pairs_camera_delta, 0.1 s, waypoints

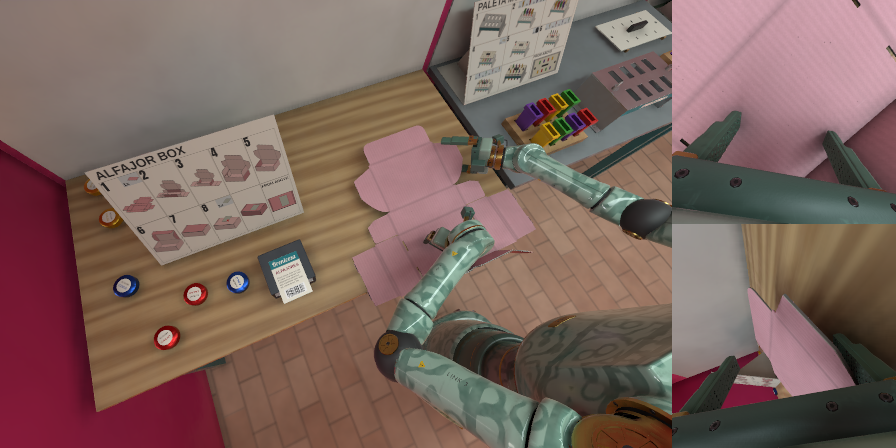R 337 -213 920, -88 -16 45, 34 46 82, 110. L 308 74 861, 7 18 98, 85 51 -15, 96. Base. Camera 1636, 3 -36 -93

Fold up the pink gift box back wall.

R: position x=+2 y=+11 z=-19 rotation rx=+9.5 ry=-6.5 rz=-1.5 | L: position x=+1 y=+4 z=+8 rotation rx=-0.5 ry=+0.6 rz=-0.1 grip=-1 | base forward=+0 left=+0 turn_left=+0.0
